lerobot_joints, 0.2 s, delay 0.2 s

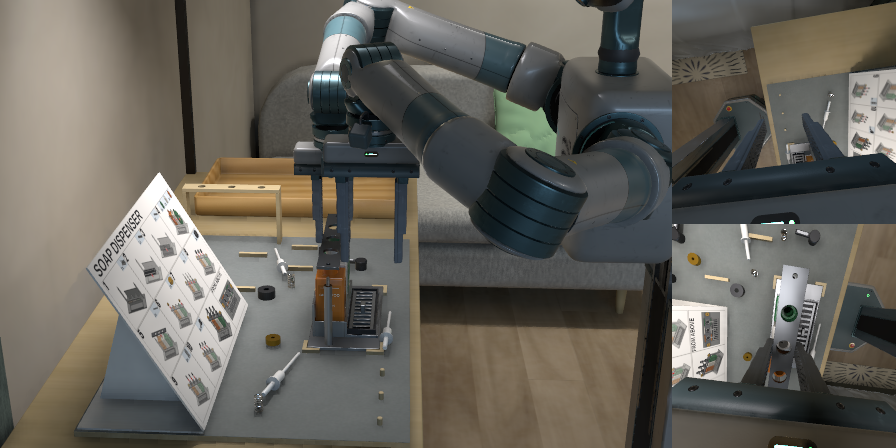R joints 110 16 -105 108 -75 76 -2, 521 -1 1015, 0 0 -100, -100 1 0, 37. L joints 115 64 -91 126 -68 101 -27, 443 333 1126, 0 0 -100, 100 0 0, 63. Torso joints 702. Base. Camera 406 1586 1661, 6 -93 -37, -100 -7 -1
{"right_j1.pos": 109.6, "right_j2.pos": 16.3, "right_j3.pos": -105.0, "right_j4.pos": 107.8, "right_j5.pos": -74.7, "right_j6.pos": 75.8, "right_j7.pos": -2.4, "right_grip.pos": 29, "left_j1.pos": 115.2, "left_j2.pos": 64.3, "left_j3.pos": -90.6, "left_j4.pos": 125.6, "left_j5.pos": -67.9, "left_j6.pos": 101.2, "left_j7.pos": -26.6, "left_grip.pos": 49, "t1.pos": 701.9, "forward.pos": 0.0, "left.pos": 0.0, "turn_left.pos": 0.0}

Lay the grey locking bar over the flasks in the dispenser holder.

{"right_j1.pos": 109.1, "right_j2.pos": 17.3, "right_j3.pos": -105.0, "right_j4.pos": 108.6, "right_j5.pos": -75.4, "right_j6.pos": 74.8, "right_j7.pos": -2.4, "right_grip.pos": 0, "left_j1.pos": 115.2, "left_j2.pos": 64.2, "left_j3.pos": -90.6, "left_j4.pos": 125.6, "left_j5.pos": -67.9, "left_j6.pos": 101.2, "left_j7.pos": -26.6, "left_grip.pos": 49, "t1.pos": 701.9, "forward.pos": 0.0, "left.pos": 0.0, "turn_left.pos": 0.0}
